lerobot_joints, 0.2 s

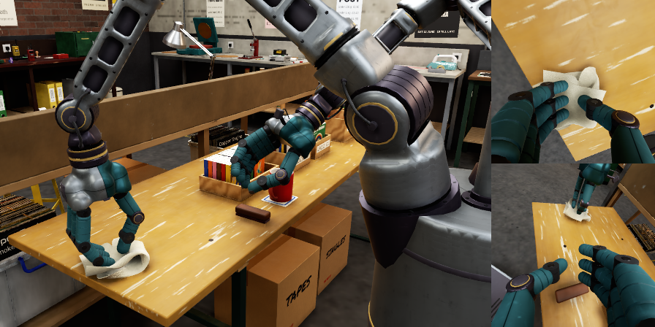R joints -7 56 28 117 39 13 -48, 418 376 146, -21 74 -64, 84 47 26, 25, tips 0 -28 232, 37 25 235, 0 25 234, -37 25 235. L joints 39 30 -36 104 23 39 28, 294 746 36, 4 -11 -99, 41 -90 12, 20, tips 0 26 231, 37 -23 235, 0 -23 235, -37 -22 234. Torso joints 43. Camera -665 612 580, 92 -19 -33, -20 -98 1
{"right_j1.pos": -7.4, "right_j2.pos": 56.1, "right_j3.pos": 28.2, "right_j4.pos": 116.9, "right_j5.pos": 38.7, "right_j6.pos": 12.8, "right_j7.pos": -47.6, "right_grip.pos": 12, "right_thumb_x.pos": 0.0, "right_thumb_y.pos": -27.7, "right_thumb_z.pos": 231.7, "right_index_x.pos": 36.8, "right_index_y.pos": 24.8, "right_index_z.pos": 235.0, "right_middle_x.pos": 0.0, "right_middle_y.pos": 25.2, "right_middle_z.pos": 234.5, "right_ring_x.pos": -36.8, "right_ring_y.pos": 24.6, "right_ring_z.pos": 234.6, "left_j1.pos": 39.2, "left_j2.pos": 29.9, "left_j3.pos": -35.6, "left_j4.pos": 104.0, "left_j5.pos": 23.3, "left_j6.pos": 38.9, "left_j7.pos": 28.2, "left_grip.pos": 10, "left_thumb_x.pos": 0.0, "left_thumb_y.pos": 25.7, "left_thumb_z.pos": 231.3, "left_index_x.pos": 36.8, "left_index_y.pos": -23.3, "left_index_z.pos": 234.6, "left_middle_x.pos": 0.0, "left_middle_y.pos": -22.6, "left_middle_z.pos": 234.5, "left_ring_x.pos": -36.8, "left_ring_y.pos": -22.0, "left_ring_z.pos": 234.0, "t1.pos": 42.5}

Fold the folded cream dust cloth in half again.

{"right_j1.pos": -7.4, "right_j2.pos": 56.1, "right_j3.pos": 28.2, "right_j4.pos": 116.9, "right_j5.pos": 38.7, "right_j6.pos": 12.8, "right_j7.pos": -47.6, "right_grip.pos": 12, "right_thumb_x.pos": 0.0, "right_thumb_y.pos": -27.6, "right_thumb_z.pos": 232.1, "right_index_x.pos": 36.9, "right_index_y.pos": 26.0, "right_index_z.pos": 234.9, "right_middle_x.pos": 0.0, "right_middle_y.pos": 25.7, "right_middle_z.pos": 234.4, "right_ring_x.pos": -36.9, "right_ring_y.pos": 24.3, "right_ring_z.pos": 234.7, "left_j1.pos": 39.7, "left_j2.pos": 30.0, "left_j3.pos": -36.7, "left_j4.pos": 104.2, "left_j5.pos": 27.1, "left_j6.pos": 38.2, "left_j7.pos": 33.9, "left_grip.pos": 10, "left_thumb_x.pos": 0.0, "left_thumb_y.pos": 25.3, "left_thumb_z.pos": 230.9, "left_index_x.pos": 36.9, "left_index_y.pos": -23.9, "left_index_z.pos": 234.9, "left_middle_x.pos": 0.0, "left_middle_y.pos": -22.8, "left_middle_z.pos": 234.6, "left_ring_x.pos": -36.9, "left_ring_y.pos": -23.0, "left_ring_z.pos": 233.7, "t1.pos": 42.5}
